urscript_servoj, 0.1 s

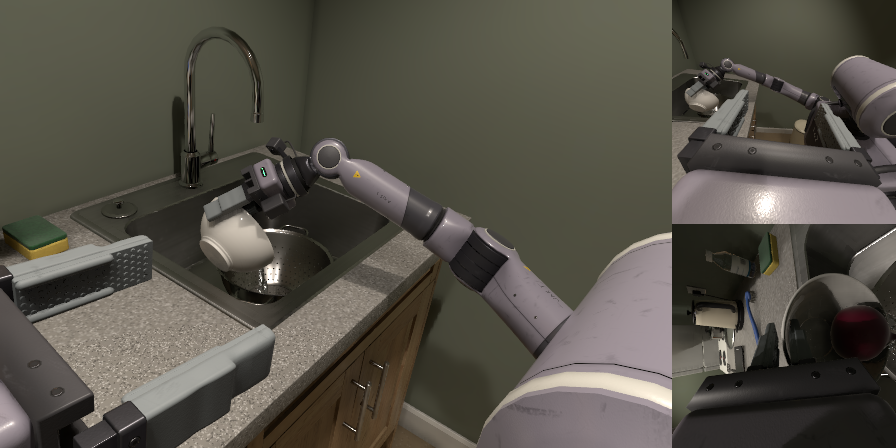R joints 93 38 -69 55 -73 58 27, 690 -242 1022, 61 59 -52, 4 -68 -73, 19. L joints 80 34 -13 102 -54 77 -9, 331 130 1249, -9 -99 -7, -100 9 -2, 94. Torso joints 235. Camera 160 272 1428, 44 -76 -48, -82 -56 13
servoj([1.6269, 0.6651, -1.2055, 0.9676, -1.2756, 1.0188, 0.4772]) # right
rq_move(202) # right
servoj([1.3924, 0.5847, -0.2188, 1.7862, -0.9357, 1.3521, -0.1629]) # left
rq_move(0) # left
set_torso([0.235])

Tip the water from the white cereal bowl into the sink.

servoj([1.5634, 0.7027, -1.1477, 0.9711, -1.2035, 0.9698, 0.4610]) # right
rq_move(255) # right
servoj([1.3921, 0.5852, -0.2181, 1.7880, -0.9353, 1.3516, -0.1621]) # left
